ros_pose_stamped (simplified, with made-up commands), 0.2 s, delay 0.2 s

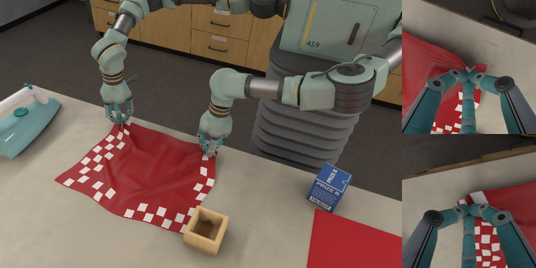R 371 -565 35, 0 0 -100, 66 75 0, 1, tips 0 -8 147, 7 4 148, -8 5 147. L 383 -245 36, 6 -9 -99, -75 65 -10, 1, tips 0 8 147, 7 -5 148, -7 -5 148. Camera 1005 -60 699, -69 -24 -68, -37 93 5
right_pose: {position: {x: 0.3714, y: -0.5653, z: 0.0353}, orientation: {x: -0.351, y: -0.937, z: -0.002, w: 0.000}}
right_gripper: {position: 0.0009}
right_thumb: {thumb_x: 0.0000, thumb_y: -0.0081, thumb_z: 0.1470}
right_index: {index_x: 0.0071, index_y: 0.0043, index_z: 0.1475}
right_middle: {middle_x: -0.0078, middle_y: 0.0046, middle_z: 0.1471}
left_pose: {position: {x: 0.3833, y: -0.2445, z: 0.0361}, orientation: {x: -0.413, y: 0.909, z: -0.051, w: 0.007}}
left_gripper: {position: 0.0006}
left_thumb: {thumb_x: 0.0000, thumb_y: 0.0075, thumb_z: 0.1466}
left_index: {index_x: 0.0070, index_y: -0.0048, index_z: 0.1479}
left_middle: {middle_x: -0.0071, middle_y: -0.0054, middle_z: 0.1482}

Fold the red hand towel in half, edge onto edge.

right_pose: {position: {x: 0.3700, y: -0.5640, z: 0.0458}, orientation: {x: -0.351, y: -0.937, z: -0.002, w: 0.000}}
right_gripper: {position: 0.0385}
right_thumb: {thumb_x: 0.0000, thumb_y: 0.0202, thumb_z: 0.1262}
right_index: {index_x: -0.0266, index_y: -0.0159, index_z: 0.1148}
right_middle: {middle_x: 0.0268, middle_y: -0.0155, middle_z: 0.1153}
left_pose: {position: {x: 0.3819, y: -0.2434, z: 0.0468}, orientation: {x: -0.413, y: 0.909, z: -0.051, w: 0.007}}
left_gripper: {position: 0.0413}
left_thumb: {thumb_x: 0.0000, thumb_y: -0.0207, thumb_z: 0.1271}
left_index: {index_x: -0.0282, index_y: 0.0159, index_z: 0.1142}
left_middle: {middle_x: 0.0291, middle_y: 0.0163, middle_z: 0.1135}
